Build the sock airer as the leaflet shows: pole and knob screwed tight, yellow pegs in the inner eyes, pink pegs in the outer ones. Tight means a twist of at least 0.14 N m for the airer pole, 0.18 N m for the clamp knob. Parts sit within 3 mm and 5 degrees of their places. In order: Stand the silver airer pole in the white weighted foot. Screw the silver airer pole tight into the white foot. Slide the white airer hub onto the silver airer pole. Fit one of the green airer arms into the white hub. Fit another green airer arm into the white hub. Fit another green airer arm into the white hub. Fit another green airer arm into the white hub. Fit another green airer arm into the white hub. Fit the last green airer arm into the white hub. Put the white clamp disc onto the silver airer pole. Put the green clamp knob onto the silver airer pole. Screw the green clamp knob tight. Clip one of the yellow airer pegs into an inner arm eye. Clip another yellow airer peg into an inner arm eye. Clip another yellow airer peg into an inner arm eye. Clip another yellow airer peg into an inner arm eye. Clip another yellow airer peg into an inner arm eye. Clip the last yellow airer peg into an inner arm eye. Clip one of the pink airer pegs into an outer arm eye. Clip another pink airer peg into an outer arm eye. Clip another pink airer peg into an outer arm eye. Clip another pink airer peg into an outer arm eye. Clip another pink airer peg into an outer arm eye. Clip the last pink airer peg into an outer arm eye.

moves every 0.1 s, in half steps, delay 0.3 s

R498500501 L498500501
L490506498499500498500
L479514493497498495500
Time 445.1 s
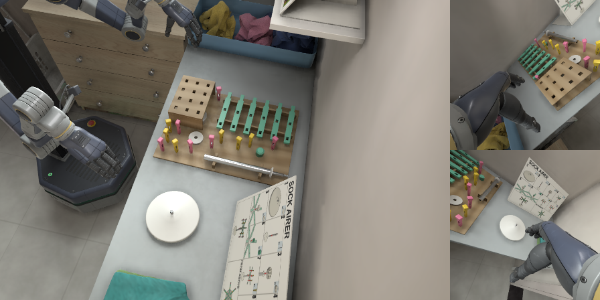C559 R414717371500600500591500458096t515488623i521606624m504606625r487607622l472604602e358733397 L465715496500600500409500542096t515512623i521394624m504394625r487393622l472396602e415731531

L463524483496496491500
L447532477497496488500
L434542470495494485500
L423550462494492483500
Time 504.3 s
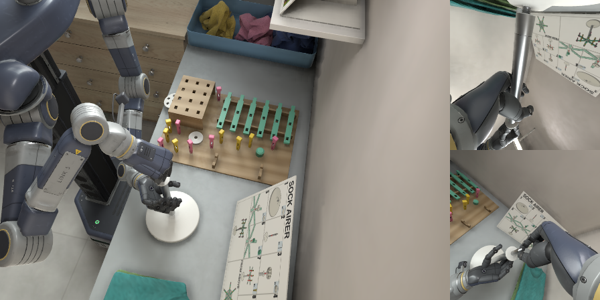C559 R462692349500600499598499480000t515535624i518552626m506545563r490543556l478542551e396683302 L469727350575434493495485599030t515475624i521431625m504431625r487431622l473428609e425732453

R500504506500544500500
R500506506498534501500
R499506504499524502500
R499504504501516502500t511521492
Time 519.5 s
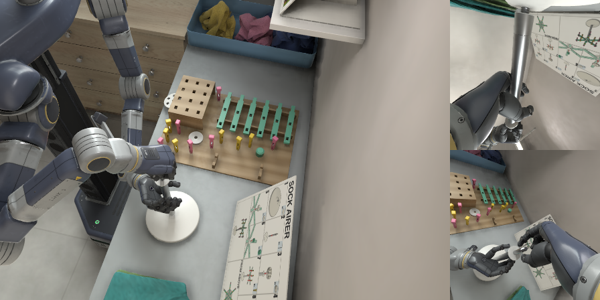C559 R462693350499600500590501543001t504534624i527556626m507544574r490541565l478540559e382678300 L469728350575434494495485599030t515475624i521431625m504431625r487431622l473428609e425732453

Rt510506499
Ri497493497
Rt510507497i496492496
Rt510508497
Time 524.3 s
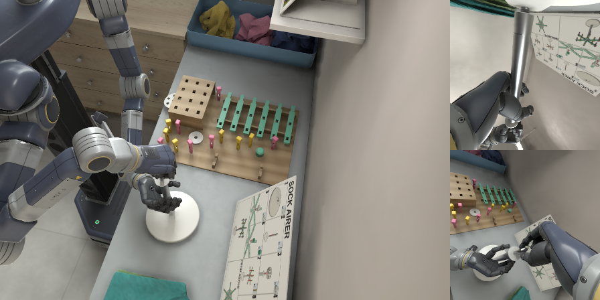C559 R462693350499600500590501543000t508537624i520554626m507544574r490541565l478540559e382678300 L469728350575434494495485599030t515475624i521431625m504431625r487431622l473428609e425732453

Rt504495500i499505500
Rt503494500i499505499
Rt499496500i503503500
Rt492500500i507500500
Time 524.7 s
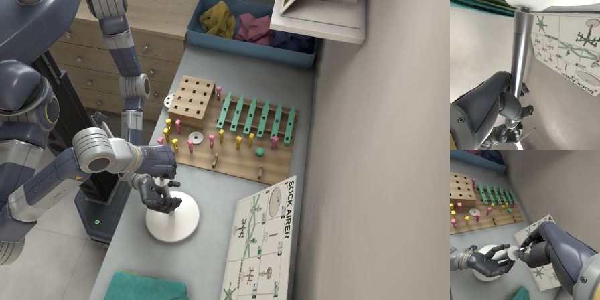C559 R462693350499600500590501543002t513534624i516557626m507544574r490541565l478540559e382678300 L469728350575434494495485599030t515475624i521431625m504431625r487431622l473428609e425732453

Rt489504500i511497500
Rt490506500i509495500
Rt497507500i504494499
Rt504510499i497490498
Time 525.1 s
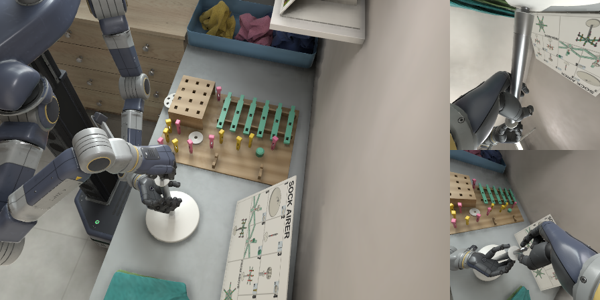C559 R462693350499600500590501543007t510530624i521560626m507544574r490541565l478540559e382678300 L469728350575434494495485599030t515475624i521431625m504431625r487431622l473428609e425732453

Rt509512499i494488497
Rt511507500
Rt510506499i496493497
hold
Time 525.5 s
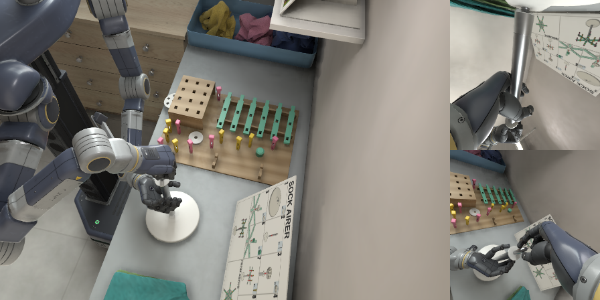C559 R462693350499600500590501543000t506539624i525552625m507544574r490541565l478540559e382678300 L469728350575434494495485599030t515475624i521431625m504431625r487431622l473428609e425732453

Rt510507498
Rt511508497i497492496
R498504501t511509497
Rt511509497i496491496
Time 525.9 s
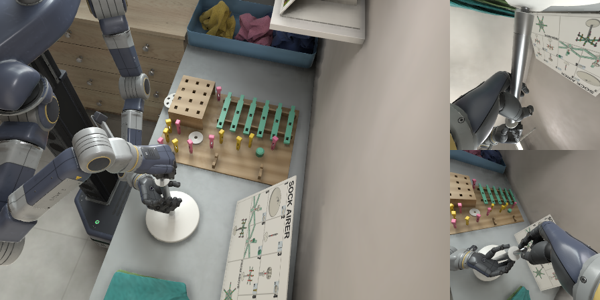C559 R462693350499600500590501543000t507538625i522552625m507544574r490541565l478540559e382678300 L469728350575434494495485599030t515475624i521431625m504431625r487431622l473428609e425732453

Rt511510497
hold
Rt507498500i499502500
Rt506496500i499505500
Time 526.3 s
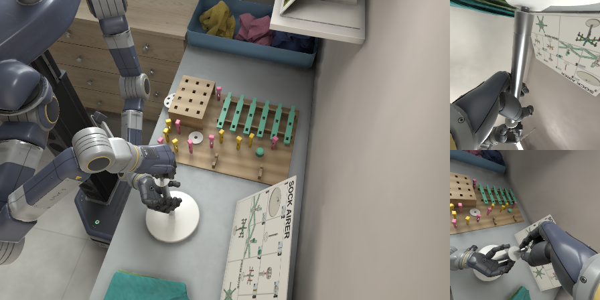C559 R462693350499600500590501543000t509536624i518554625m507544574r490541565l478540559e382678300 L469728350575434494495485599030t515475624i521431625m504431625r487431622l473428609e425732453

Rt505494500i499506500
Rt500496500i501504500
Rt494498500i506501500
Rt489503500i509498500
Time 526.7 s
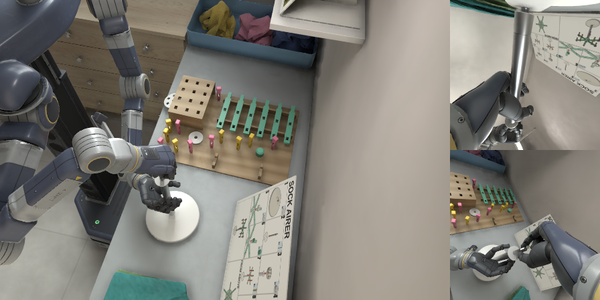C559 R462693350499600500590501543004t515533624i516558625m507544574r490541565l478540559e382678300 L469728350575434494495485599030t515475624i521431625m504431625r487431622l473428609e425732453

Rt489506500i510495500
Rt494507500i506494500
Rt502509500i500492499
Rt508511499i495489497
